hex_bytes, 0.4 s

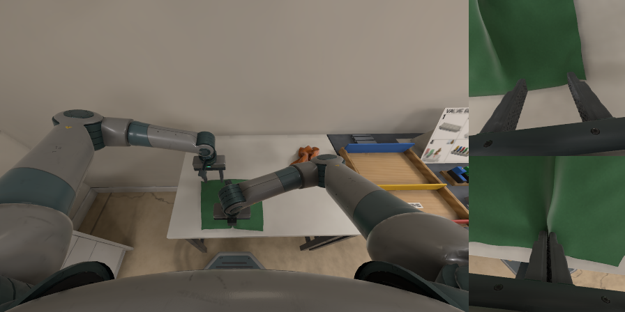R -9 709 188, -1 100 0, 100 1 2, 3. L -99 668 373, 2 100 1, -100 2 -2, 66. Base. Head 0 52. Camera 715, 0 79 61, 100 0 0

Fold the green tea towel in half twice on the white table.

8008047FF800800800FFF80C58E8307EE7FE8047BA800800800800800
